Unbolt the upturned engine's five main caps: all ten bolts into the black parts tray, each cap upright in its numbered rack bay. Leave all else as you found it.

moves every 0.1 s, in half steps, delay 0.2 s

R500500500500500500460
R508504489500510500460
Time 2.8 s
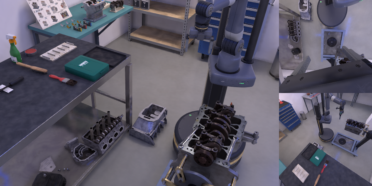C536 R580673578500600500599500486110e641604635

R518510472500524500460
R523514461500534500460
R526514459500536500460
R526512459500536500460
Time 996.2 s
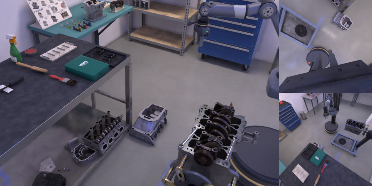C536 R603697642500600500465500594022e684631627

B476501500
B484500500
B491500500
B496502500
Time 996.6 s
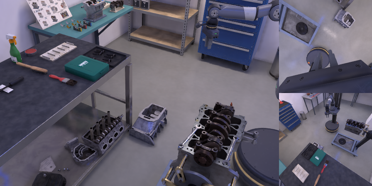C536 R611697637500600500465500594022e694631622

B493507500
B485515500
B476524500
B469531500
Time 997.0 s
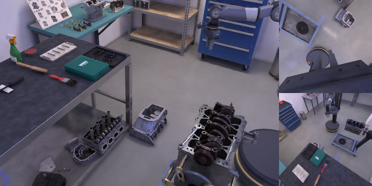C536 R613697632500600500465500594022e696631617

B463537499
B458542499
B455544500
B453546500
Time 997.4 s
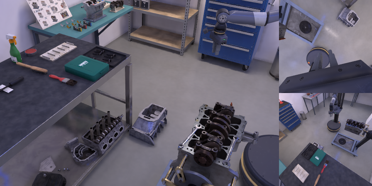C536 R619697613500600500465500594022e702630597

B454545500
B457543500
B461539500
B466534499
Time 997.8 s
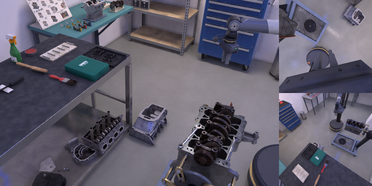C536 R627697586500600500465500594022e710631571

B473526500
B481519500
B489511500
B496505500
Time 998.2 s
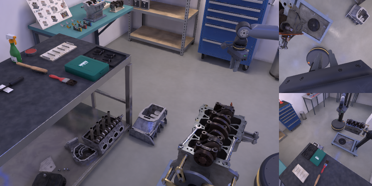C536 R633697570500600500465500594022e715631554

B500506500
B501514500
B501523500
B501531500
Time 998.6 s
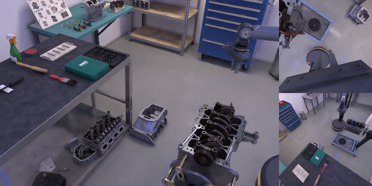C536 R632697567500600500465500594022e714631550

B501538500
B501545500
B502551500
B502556499
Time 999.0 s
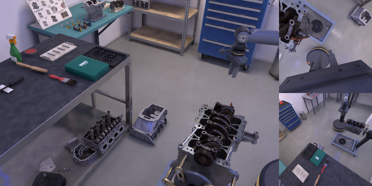C536 R624697553500600500465500594022e706631537

B502561499
B501566500
B502569500
B502571500
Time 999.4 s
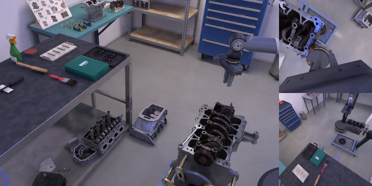C536 R611697531500600500465500594022e694631514

B502570500
B502572500
B502570500
B502569500
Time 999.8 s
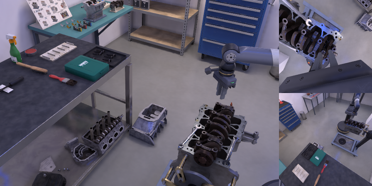C536 R595697504500600500465500594022e678631488

B502566500
B501563499
B501558499
B501552500
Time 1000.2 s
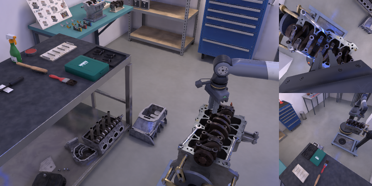C536 R581697478500600500465500594022e664631462

B502547500
B501541500
B501534500
B501525500
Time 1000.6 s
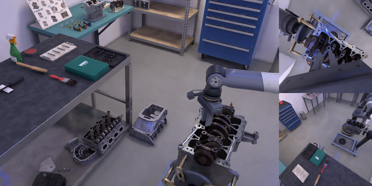C536 R570697459500600500465500594022e654631444

B501518500
B500510500
hold
hold
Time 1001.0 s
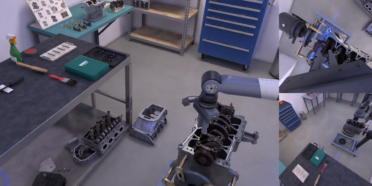C536 R566697453500600500465500594022e649631437

hold
hold
R501508494500498500500
R499518490
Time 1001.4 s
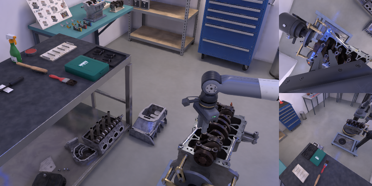C536 R566697453500600500465500594022e649631437

R500534488500496500500
R500544488500494500500
R499540494
R500528498
